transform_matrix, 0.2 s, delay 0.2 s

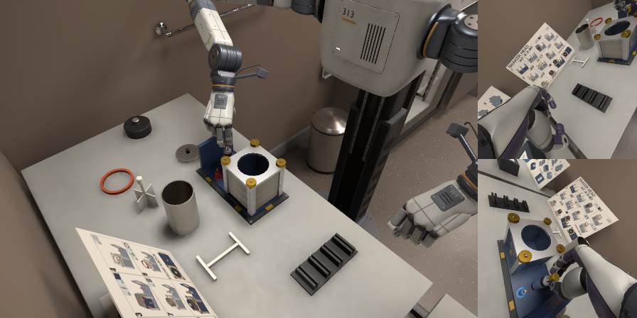R 462 -160 1028, 0 1 -100, 80 60 1, 9, tips 15 33 124, 24 56 125, 6 58 125, -10 42 56, -22 42 51. L 433 354 1098, 0 0 -100, -88 48 0, 20, tips 17 -23 106, 17 -72 108, 6 -44 74, -10 -40 66, -22 -39 59. Base. Camera 907 404 1678, -46 -53 -71, -73 68 -3
right matrix: -0.603 0.798 0.004 0.462 0.798 0.603 0.012 -0.160 0.007 0.010 -1.000 1.028; gripper: 0.009; thumb: 0.015 0.033 0.124; index: 0.024 0.056 0.125; middle: 0.006 0.058 0.125; ring: -0.010 0.042 0.056; little: -0.022 0.042 0.051
left matrix: -0.476 -0.879 -0.003 0.433 -0.879 0.476 -0.001 0.354 0.002 0.003 -1.000 1.098; gripper: 0.020; thumb: 0.017 -0.023 0.106; index: 0.017 -0.072 0.108; middle: 0.006 -0.044 0.074; ring: -0.010 -0.040 0.066; little: -0.022 -0.039 0.059
base: 0.000 0.000 0.000

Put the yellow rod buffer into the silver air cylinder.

right matrix: -0.603 0.798 0.004 0.462 0.798 0.603 0.012 -0.160 0.007 0.010 -1.000 1.019; gripper: 0.000; thumb: 0.017 0.053 0.117; index: 0.022 0.045 0.121; middle: 0.006 0.050 0.121; ring: -0.010 0.043 0.056; little: -0.021 0.041 0.051
left middle: 0.006 -0.043 0.073; little: -0.021 -0.039 0.059
